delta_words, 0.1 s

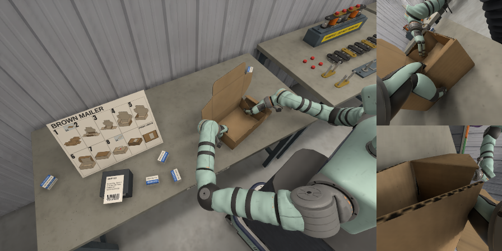R 319 863 686, -49 69 53, -73 0 -68, 0, tips 13 33 104, 19 44 106, 3 42 106. L 158 870 514, 2 100 3, -75 3 -66, 7, tips 13 -31 102, 17 -51 104, 4 -51 104. Base. Camera 896, -1 83 56, 100 2 0

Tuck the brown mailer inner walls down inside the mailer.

R left 1 down 4 tipaway 0t502527486i497482491m501495498 L right 1 down 5 tipaway 0 close 7t501496499i500501500m500501500 B500500500
